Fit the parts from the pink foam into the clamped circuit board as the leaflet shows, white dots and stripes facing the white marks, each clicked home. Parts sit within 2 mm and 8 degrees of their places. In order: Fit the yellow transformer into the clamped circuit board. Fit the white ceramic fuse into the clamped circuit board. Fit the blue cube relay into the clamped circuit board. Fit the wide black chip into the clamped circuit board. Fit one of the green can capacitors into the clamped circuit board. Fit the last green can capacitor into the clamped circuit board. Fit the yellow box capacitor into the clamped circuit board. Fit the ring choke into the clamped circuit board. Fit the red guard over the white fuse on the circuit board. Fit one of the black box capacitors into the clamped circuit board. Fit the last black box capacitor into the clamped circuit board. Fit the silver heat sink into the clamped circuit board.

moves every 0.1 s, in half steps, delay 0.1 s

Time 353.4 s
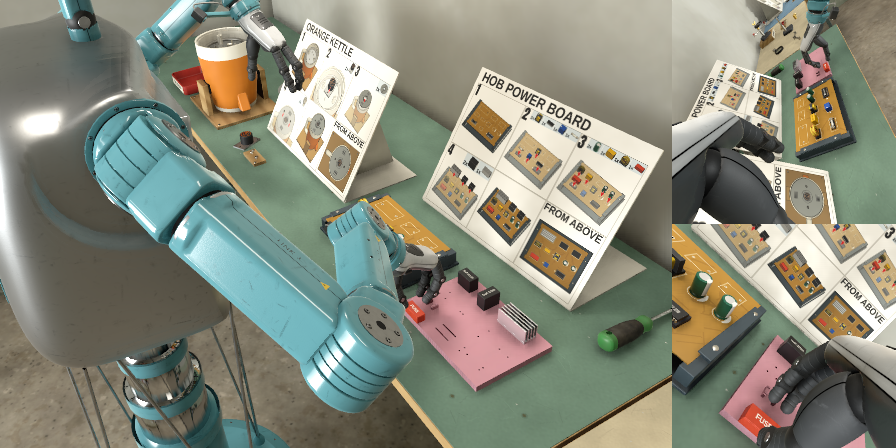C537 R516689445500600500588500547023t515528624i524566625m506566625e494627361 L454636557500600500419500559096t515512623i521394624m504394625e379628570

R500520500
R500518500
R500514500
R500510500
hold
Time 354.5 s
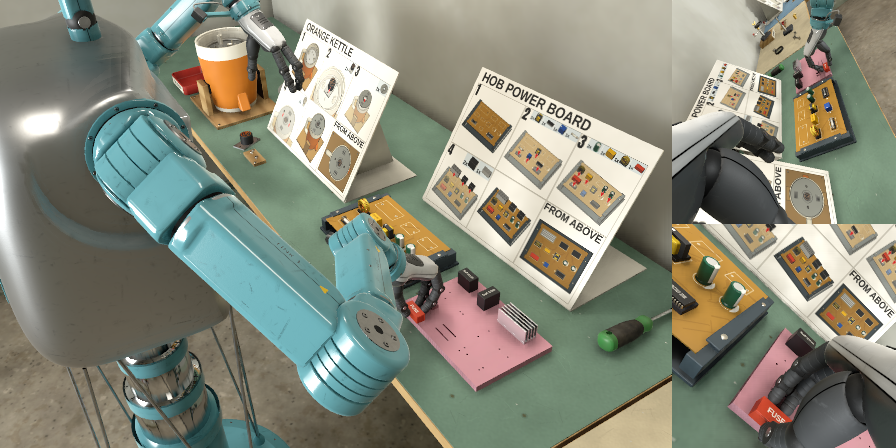C537 R516694445500600500588500547016t515532624i524563625m506563625e493629361 L454636557500600500419500559096t515512623i521394624m504394625e379628570

Rt500501499i500501500m501500500
Rt501510497i499498499m500497498
Rt502520493i499494498m499494496
Rt502523491i498490496m499490495
Rt502521492i499489497
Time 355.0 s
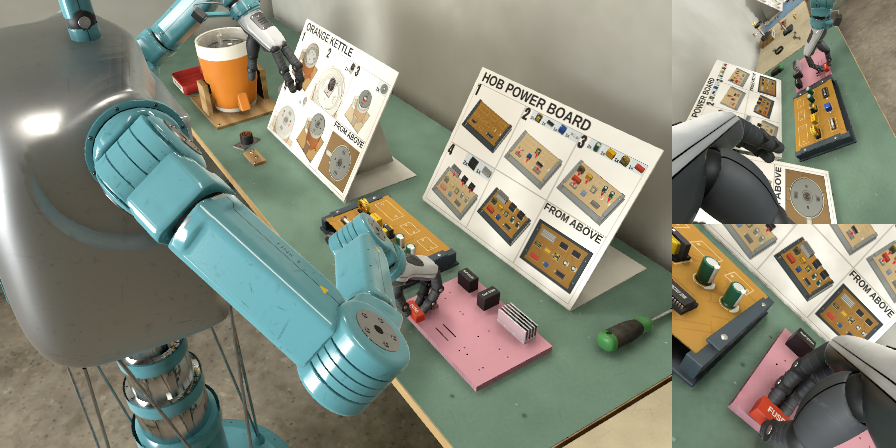C537 R516694445500600500588500547012t516535624i523563625m506562625e493629361 L454636557500600500419500559096t515512623i521394624m504394625e379628570

hold
Rm499489496
hold
hold
R498486502
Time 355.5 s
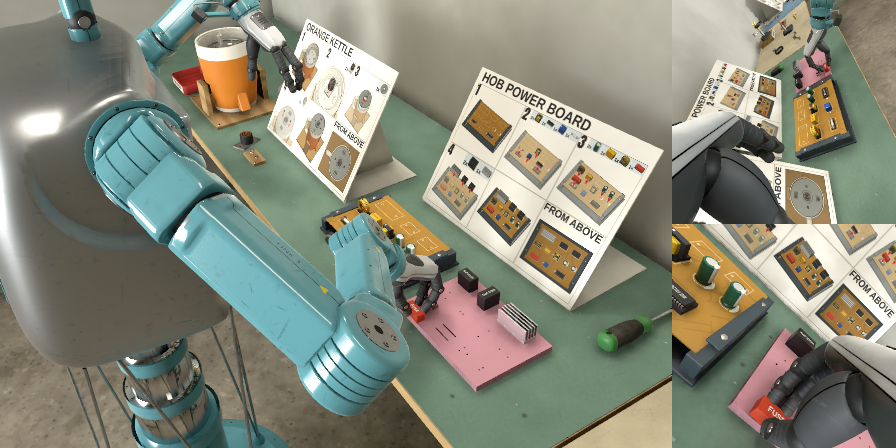C537 R516694445500600500588500547011t516535624i524562625m506561625e493629361 L454636557500600500419500559096t515512623i521394624m504394625e379628570

R497470508
R490442527
R477424552
R463436579e529520578
R454460599e523536609
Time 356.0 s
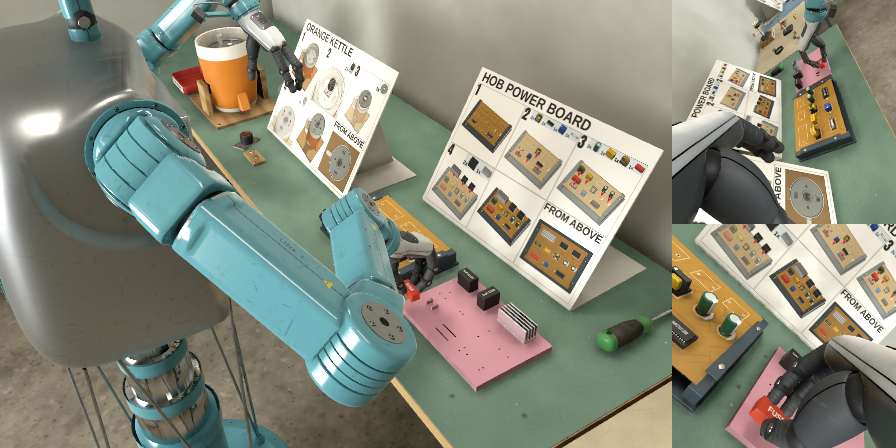C537 R514683451500600500588500547011t516535624i524562625m505561625e495629365 L454636557500600500419500559096t515512623i521394624m504394625e379628570

R447482612e512544627
R443494618e499542634
R443500620e489534635
R445500618e480524632
R447500614e472516624
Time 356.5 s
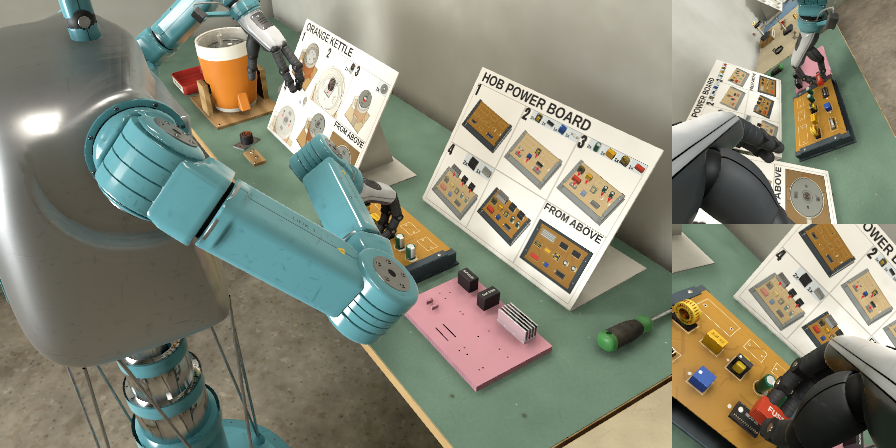C537 R500678480499600500588501547011t516535624i524562625m505561625e498639398 L454636557500600500419500559096t515512623i521394624m504394625e379628570

R451500607e467506612
R459502587502498498500
R472508564
R484522537
R493532516
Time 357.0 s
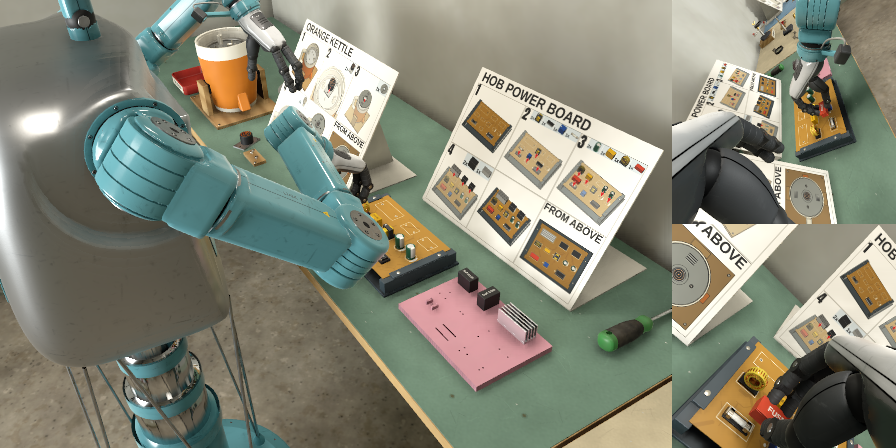C537 R489679505500600500588500548011t516535624i524562625m505561625e490641424 L454636557500600500419500559096t515512623i521394624m504394625e379628570

R498532504
R500526500t501520492i498489496m500490495
R500516498
hold
hold
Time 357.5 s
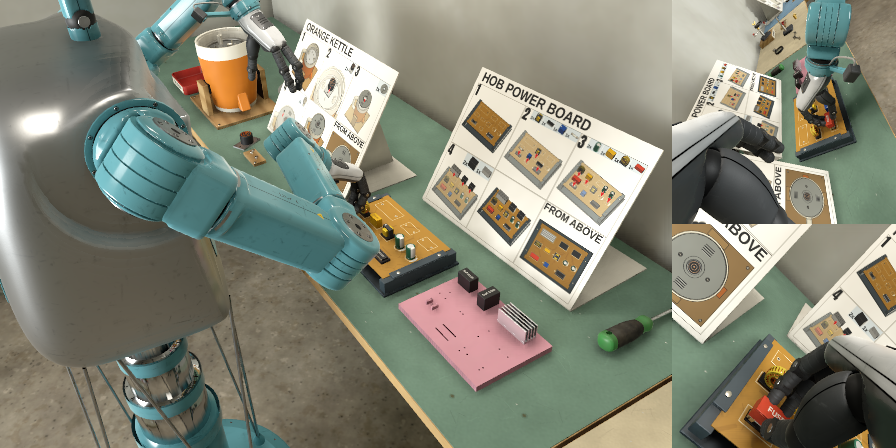C537 R488685507500600500588500548011t515535624i524562625m506561625e488643425 L454636557500600500419500559096t515512623i521394624m504394625e379628570

R500500500
hold
R500502500502498500500
R500504500504496500500
R500506498506494498500
R500506498506494498500
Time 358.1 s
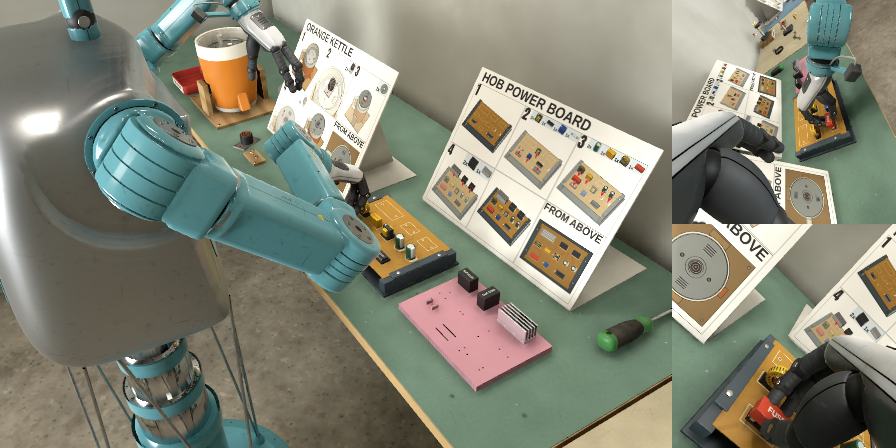C537 R488686507500600502587499549011t515535624i524562625m506561625e488644424 L454636557500600500419500559096t515512623i521394624m504394625e379628570

R500506500
R500506500
R500506500
hold
hold
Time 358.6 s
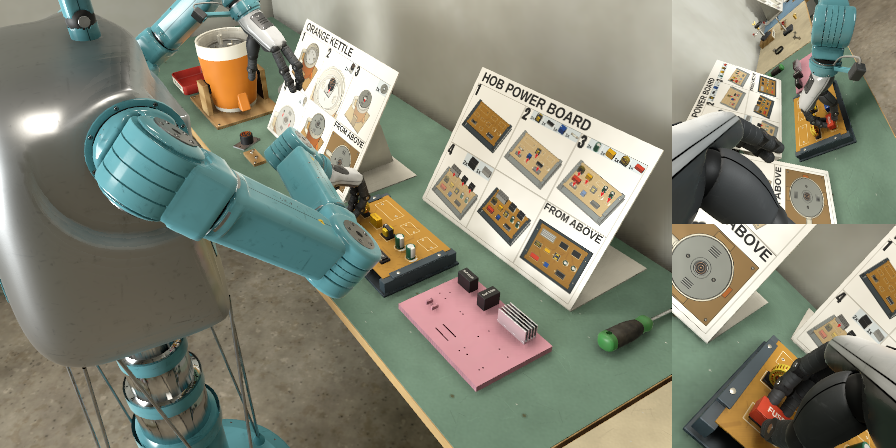C537 R488687507501600504586497551011t515535624i524562625m506561625e488644422 L454636557500600500419500559096t515512623i521394624m504394625e379628570

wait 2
R500502500502498500500
R500504500
R498504500
R498504500
hold
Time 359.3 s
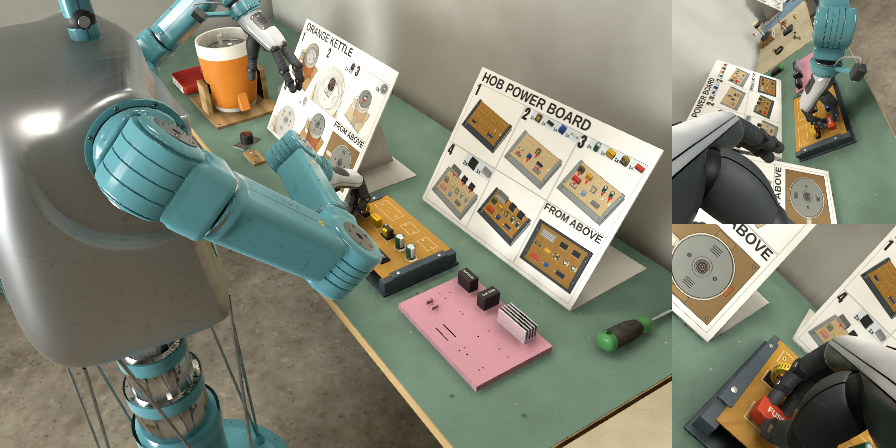C537 R488688507501600505585496552011t515535624i524562625m506561625e488645421 L454636557500600500419500559096t515512623i521394624m504394625e379628570

hold
hold
hold
R502502498502502500500
hold
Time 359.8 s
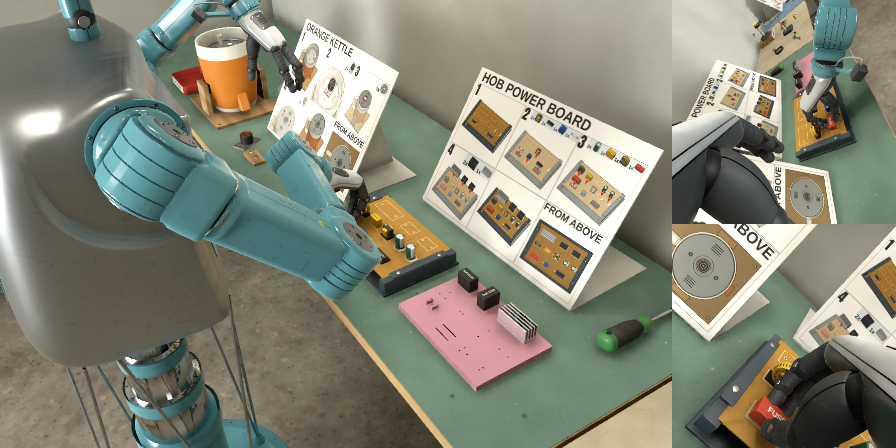C537 R488688507501600505585496552011t515535624i524562625m506561625e488645421 L454636557500600500419500559096t515512623i521394624m504394625e379628570

hold
hold
R500502500
R500504500
R500508500
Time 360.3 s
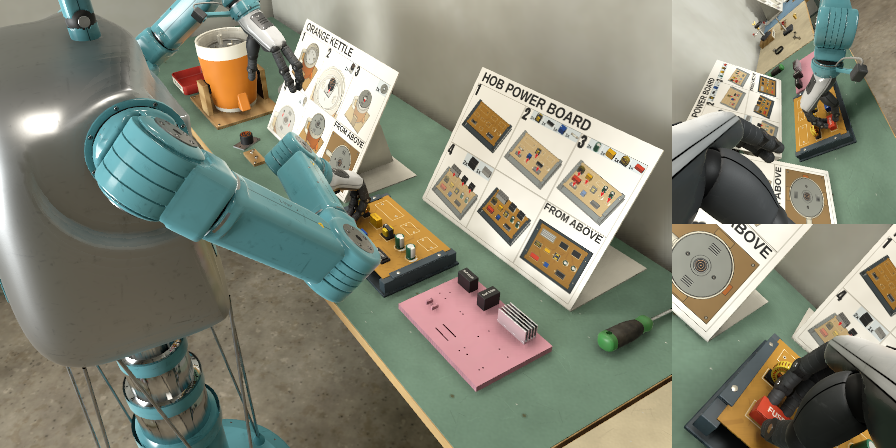C537 R488689507502600506586496551011t515535624i524562625m506561625e488645421 L454636557500600500419500559096t515512623i521394624m504394625e379628570

R500508498
R500510498
R502510498
R500512498
hold
hold
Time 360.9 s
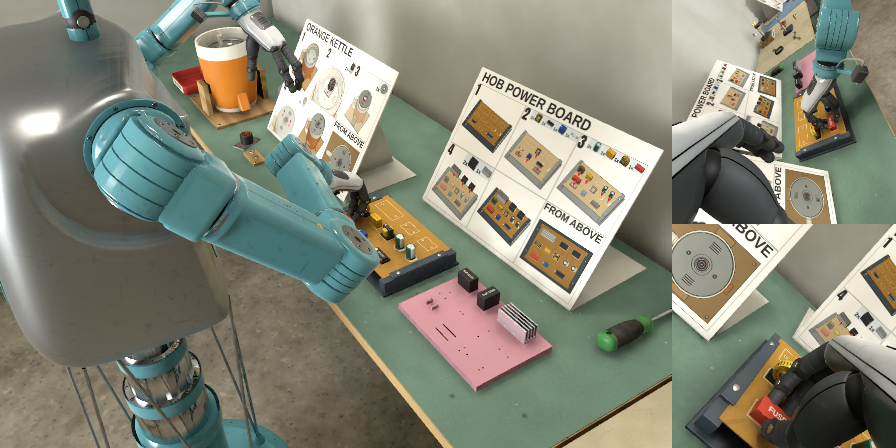C537 R488689507502600507586495551011t515535624i524561625m506561624e487645420 L454636557500600500419500559096t515512623i521394624m504394625e379628570

hold
R500506498
R500502498e506496502
R500498500
R500496500
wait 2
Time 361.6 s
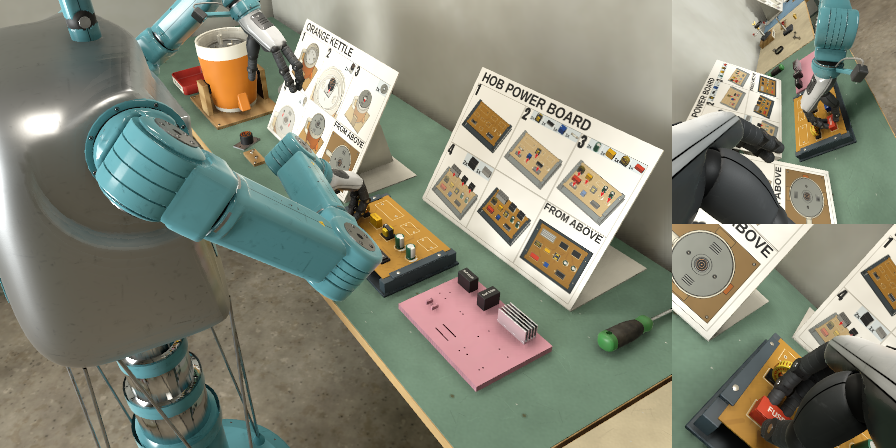C537 R488689507502600506586496551011t515535624i524562625m506561624e488645421 L454636557500600500419500559096t515512623i521394624m504394625e379628570

Rt500510497i499494498m500495498
Rt500501500i500499500m500499500
Rt500499500i500501500m500501500
Rt500499500i500502500m500502500
Rt500498500i500502500m500502500
Ri500502500m500502500
hold
Rt500497500
Rt500497500
Rt500497500
Rm500501500
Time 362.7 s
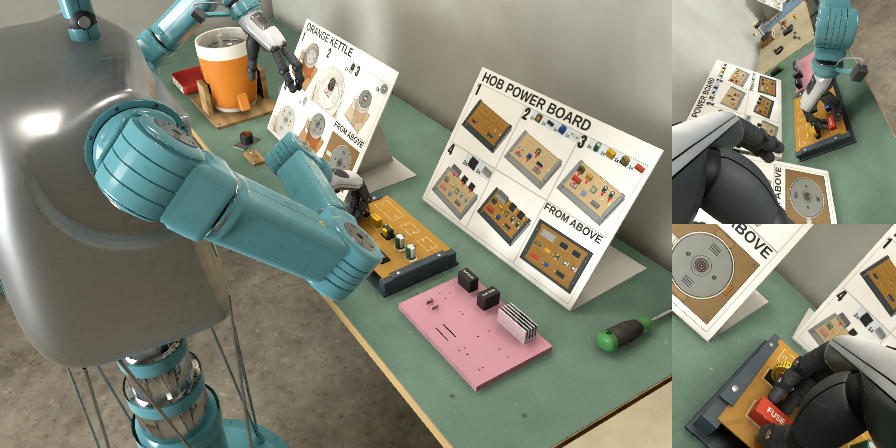C537 R488689507502600506586496551020t515530624i524565625m506565625e488645421 L454636557500600500419500559096t515512623i521394624m504394625e379628570

hold
hold
R500488498
R502472498t500498500i500502500m500502500
R504460496500498500500
R509458491500494500500
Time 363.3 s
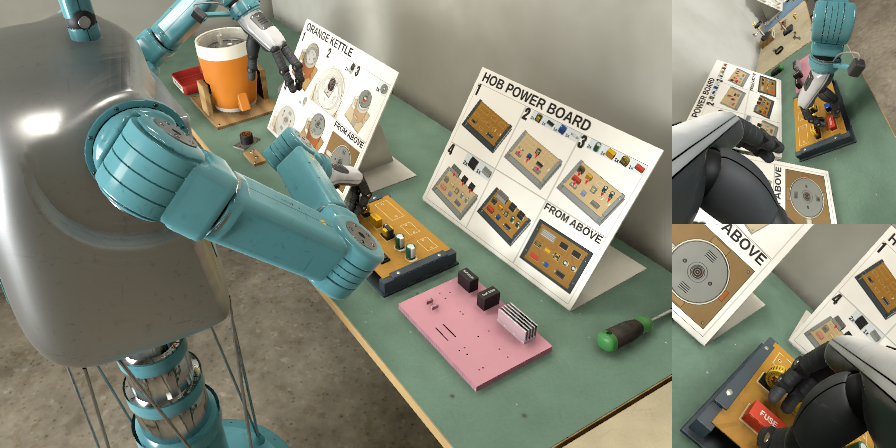C537 R488685507502600506586496551024t515527624i524566625m506567625e489644421 L454636557500600500419500559096t515512623i521394624m504394625e379628570

R523468481500484502500
R540484465498474502500
R559494446498460500500e553464412
R572496431498448500500e557448388
R585498420496438500500e552436376
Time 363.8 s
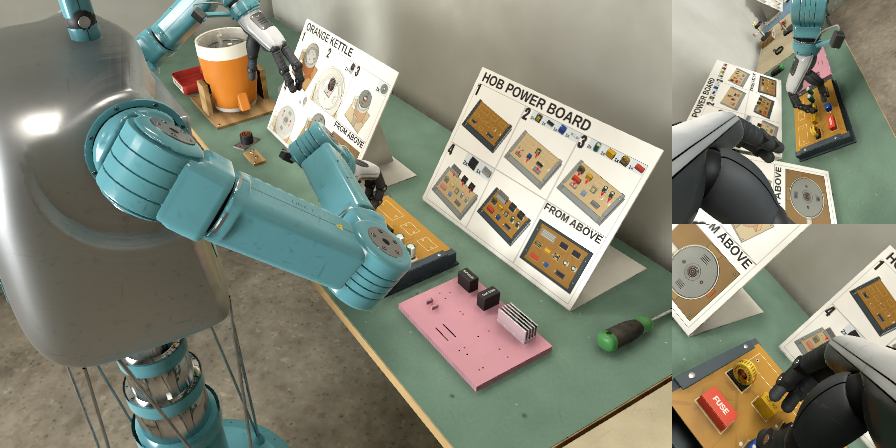C537 R498679497500600505571496570026t515526624i524567625m506568625e497639409 L454636557500600500419500559096t515512623i521394624m504394625e379628570

R591500414496434500500e541426381
R589500416498436500500
R583500423500440500500
R578500427498442500500e517436449
R578500429498446500500e512452469
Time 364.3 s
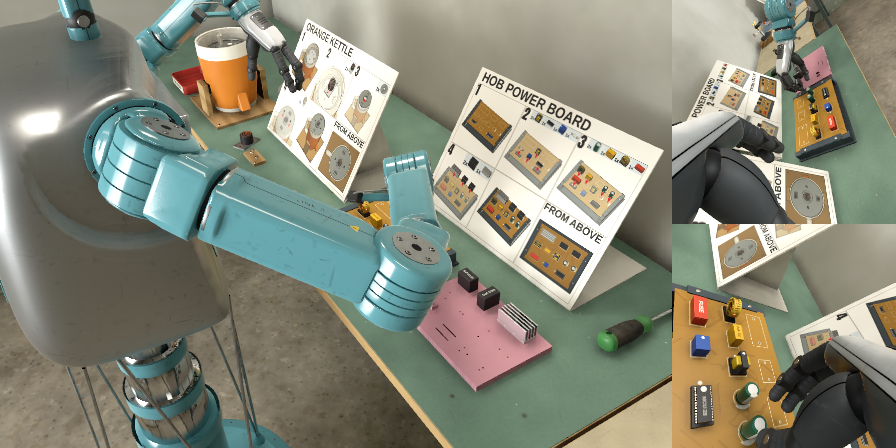C537 R520679476499600502522499598026t515526624i524567625m506568625e507621382 L454636557500600500419500559096t515512623i521394624m504394625e379628570

R578502431498448500500
R578506427498444498500
R577510425500440498500
R570518431500444498500
R557526444500454498500
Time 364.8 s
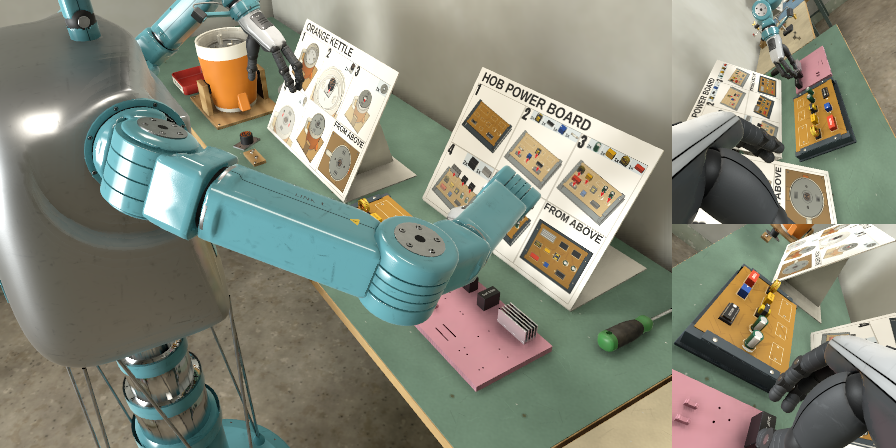C537 R541681456500600500472500596026t515526624i524567625m506568625e508615379 L454636557500600500419500559096t515512623i521394624m504394625e379628570

R538526464500468500500
R525520478498480500500
R511510489498490498500
R504504496
hold
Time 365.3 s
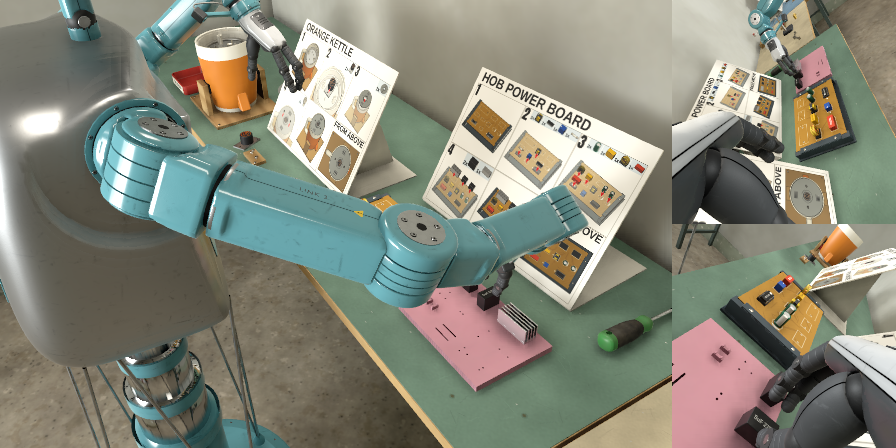C537 R548685449500600500452500588026t515526624i524567625m506568625e509618388 L454636557500600500419500559096t515512623i521394624m504394625e379628570

hold
hold
R500504502
R502510502
R502518502
R500520502
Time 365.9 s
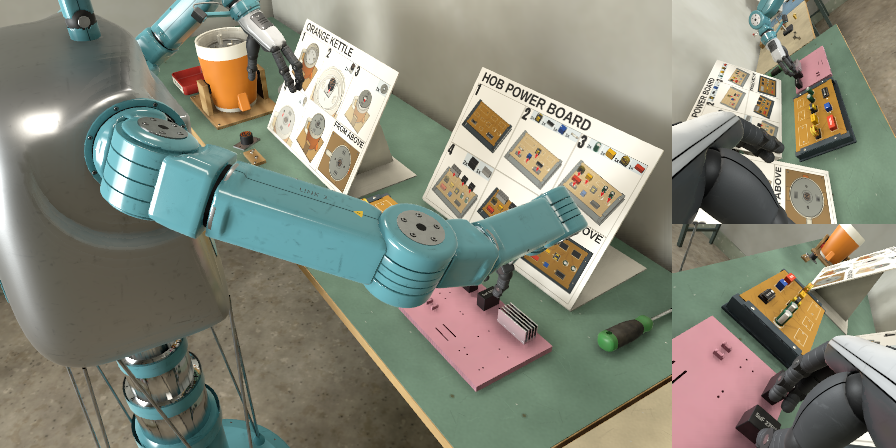C537 R548687449500600500452500588026t515526624i524567625m506568625e509618389 L454636557500600500419500559096t515512623i521394624m504394625e379628570

R498520502
R500518500
R500514500
R500510500
R500508500
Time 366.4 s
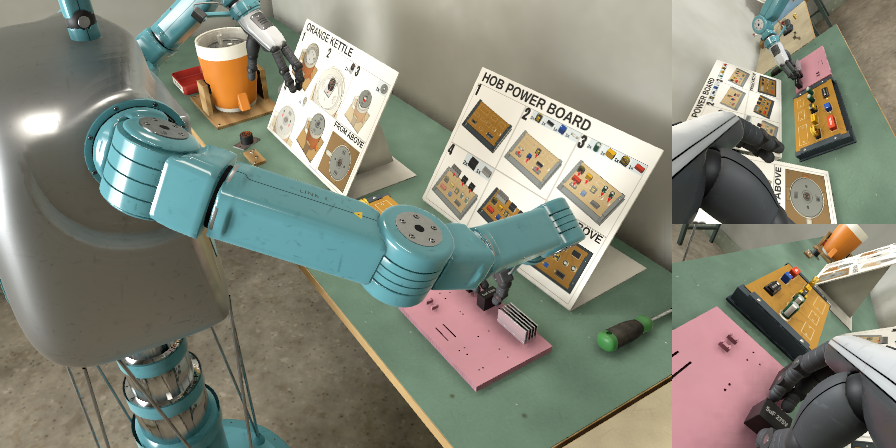C537 R548691449500600500453500588026t515526624i524567625m506567625e509621391 L454636557500600500419500559096t515512623i521394624m504394625e379628570

hold
hold
Rt500503500i500498500m500499501
Rt500505500i500496500m500497501
Ri500496500m500496500
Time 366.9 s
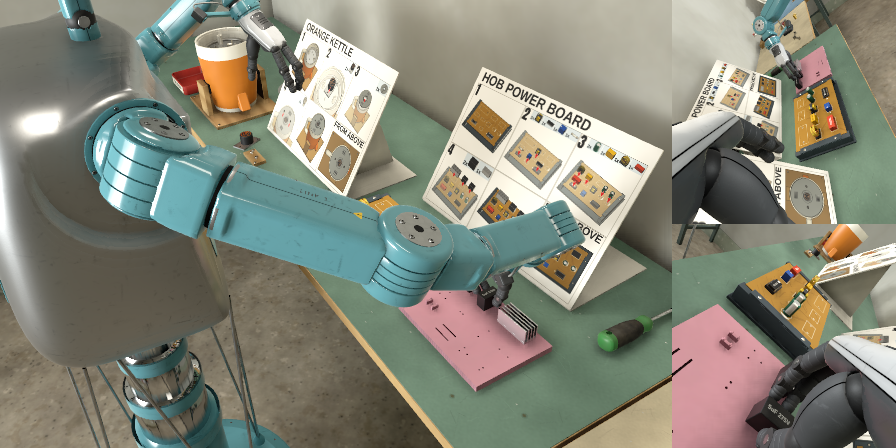C537 R549692449500600500453500588025t515527624i524567625m506566625e509621392 L454636557500600500419500559096t515512623i521394624m504394625e379628570

Rt500504500i500496500m500495500
Rt500499500i500495500m501500500
Ri500498500
Rt501509498i499497499m500496498
Rt502519495i499494498m499491497
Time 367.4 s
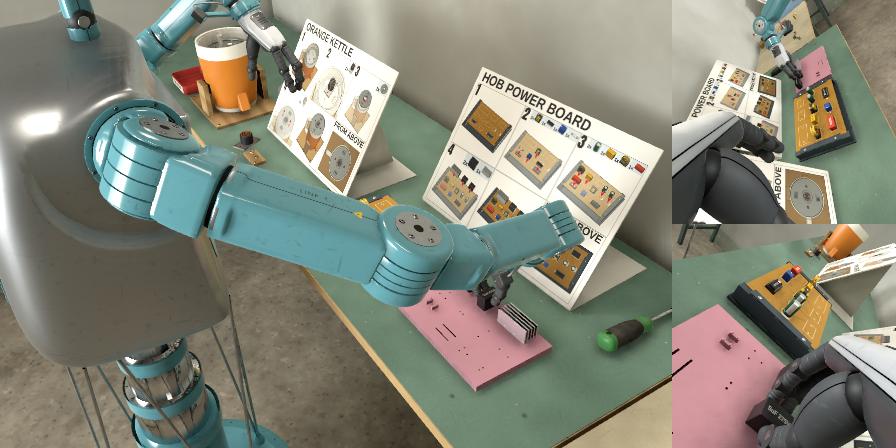C537 R548692449500600500453500588019t515529624i524562626m507563625e509621392 L454636557500600500419500559096t515512623i521394624m504394625e379628570

Rt503525491i498491496m499489495
Ri498490496
Ri498489496m499488495
Rt502522492
hold
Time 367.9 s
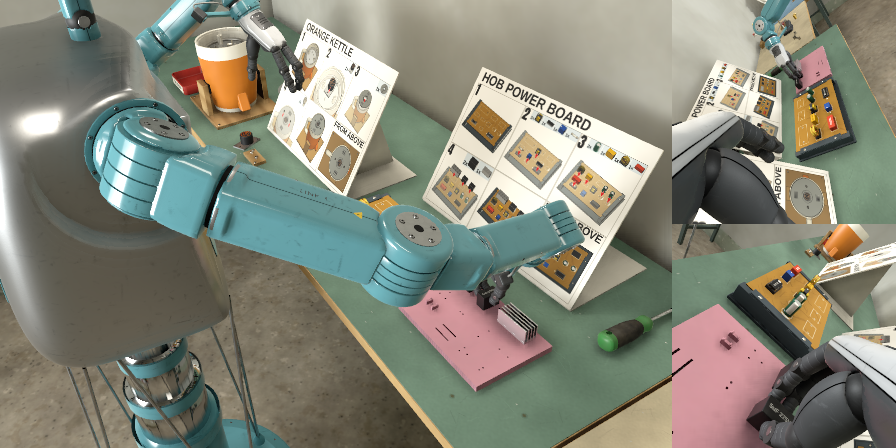C537 R548692449500600500453500588014t515533624i523562625m506562625e509621392 L454636557500600500419500559096t515512623i521394624m504394625e379628570

hold
R500486500
R500468502500502500500
R496440506500508500500e508468465
R493424512500516500500e509460455
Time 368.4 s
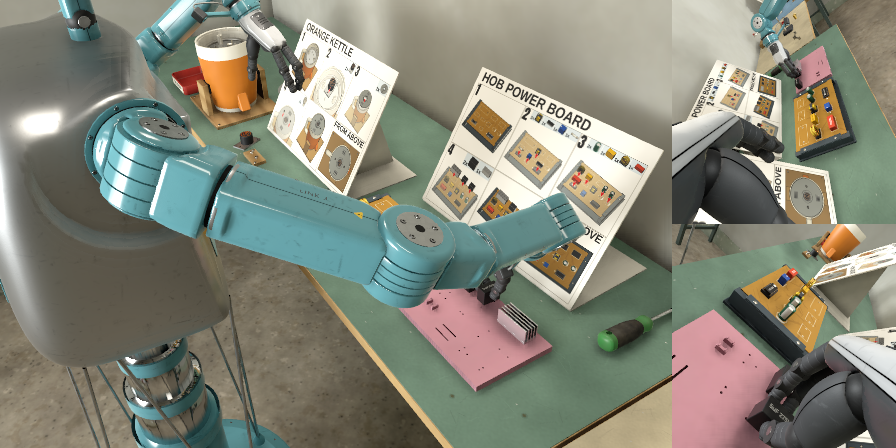C537 R548688450500600500454500589014t515533624i523562625m506562625e509620390 L454636557500600500419500559096t515512623i521394624m504394625e379628570

R486438525500532500500
R476468540500546500500
R469488550500558500500
R465496554502566502500
R464498556502568502500t501522492
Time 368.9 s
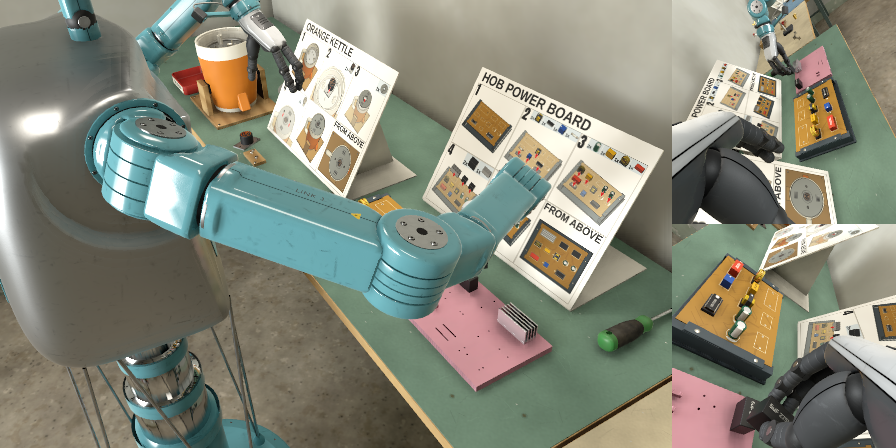C537 R543677459501600499490501600014t515533624i523562625m506562625e509613379 L454636557500600500419500559096t515512623i521394624m504394625e379628570

R464500556502566502500
R466500558502566500500e495530516
R464500562502570500500e484568531
R464500562502576500500e481574551
R466500562502578500500
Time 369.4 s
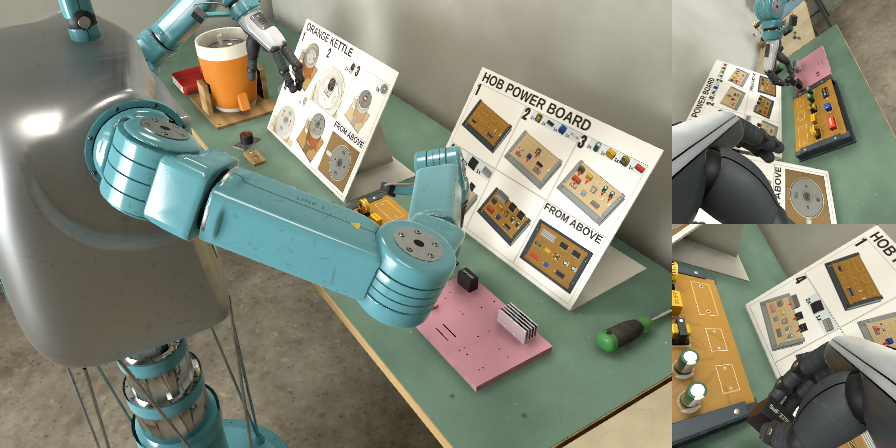C537 R533677474499600500549500587014t515533624i523562625m506562625e508618381 L454636557500600500419500559096t515512623i521394624m504394625e379628570

R468500558502574498500
R473504546500560498500
R480510533500544498500
R489522519498526500500
R495534508
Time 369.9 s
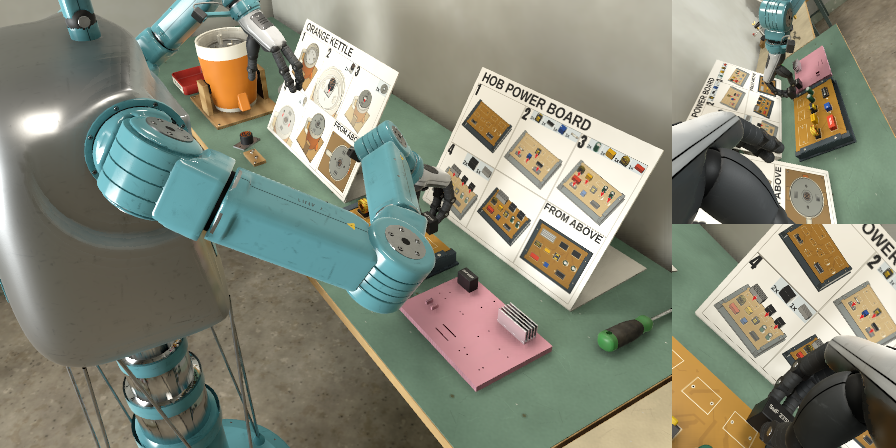C537 R526678487501600501587499550014t515533624i523562625m506562625e504630399 L454636557500600500419500559096t515512623i521394624m504394625e379628570

R498534502500502500500
R500526500
R498516500
R500506500
hold
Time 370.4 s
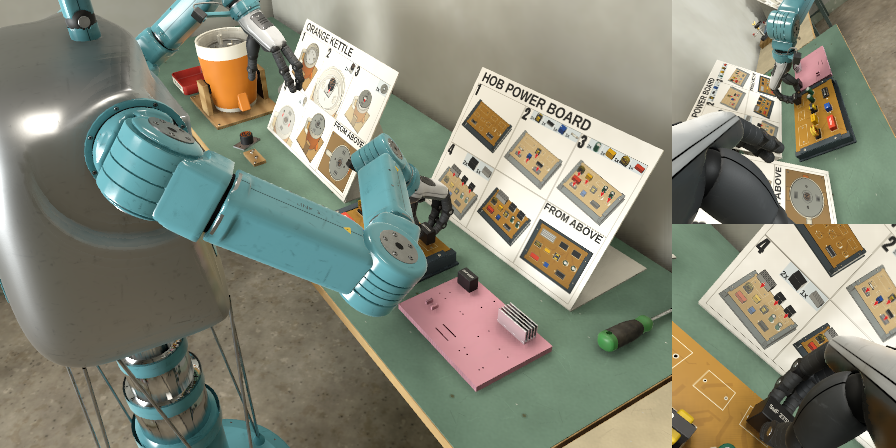C537 R526685487500600501588499548014t515533624i523562625m506562625e502634401 L454636557500600500419500559096t515512623i521394624m504394625e379628570

Rt500522492m500488495
hold
hold
R500502500500500498500
R500504500498498496500
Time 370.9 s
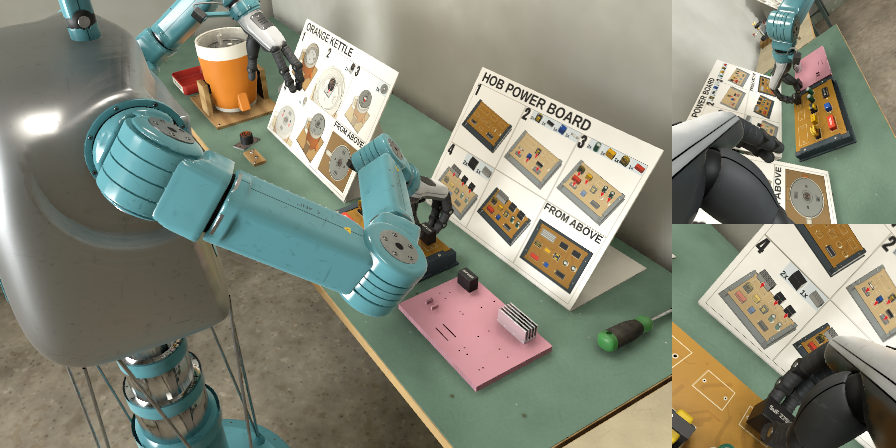C537 R526685487501600501588499548014t514532624i523562625m507562625e502634401 L454636557500600500419500559096t515512623i521394624m504394625e379628570

R498506500
R500504500
R500506500
hold
hold
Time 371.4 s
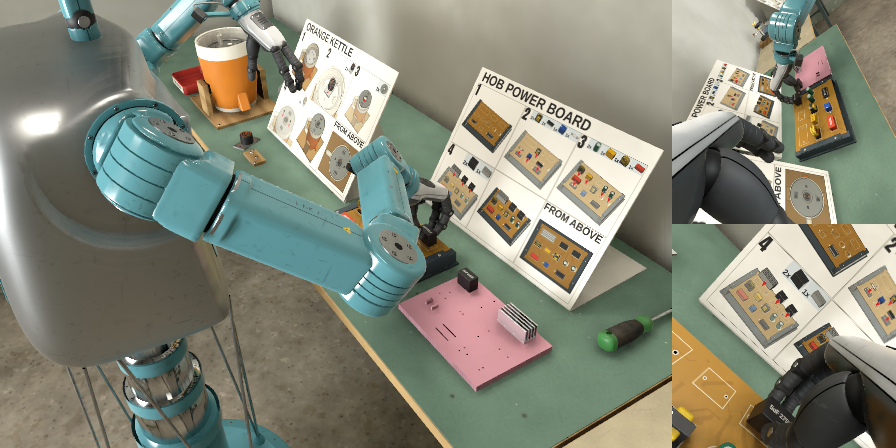C537 R526686487502600500587498549014t514532624i523562625m507562625e501634402 L454636557500600500419500559096t515512623i521394624m504394625e379628570

hold
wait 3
R500502502500500500500
Rt502522492
hold
R500502500
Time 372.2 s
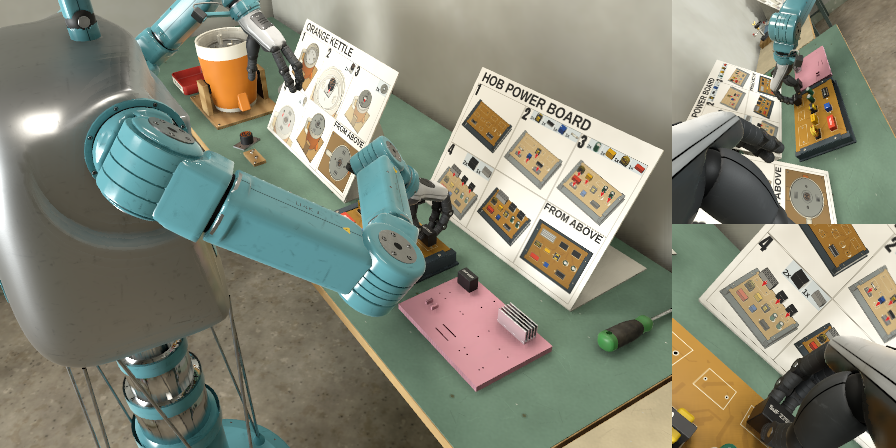C537 R526686488502600500588498548014t514532624i523562625m507562625e501634402 L454636557500600500419500559096t515512623i521394624m504394625e379628570

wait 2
R500504500
R500506500
R500508500
R500512500500498500500
R500514500
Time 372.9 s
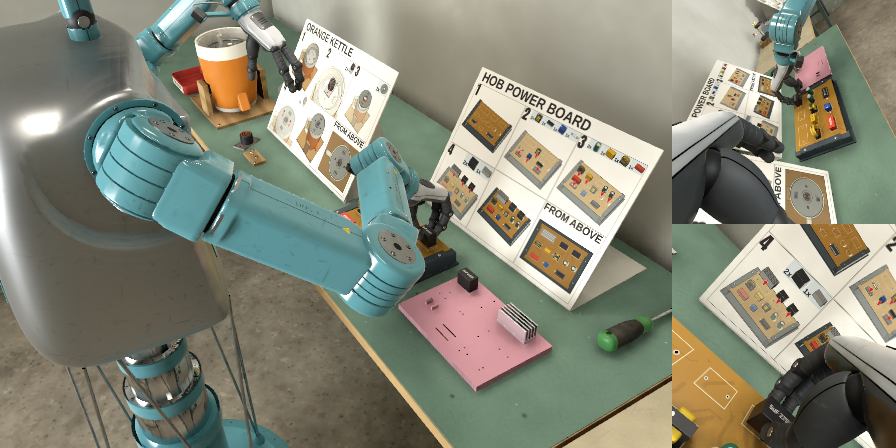C537 R526686488502600500587498548014t514532624i523562625m507562625e501635402 L454636557500600500419500559096t515512623i521394624m504394625e379628570

R500516500
R500516500
R500514500
hold
hold
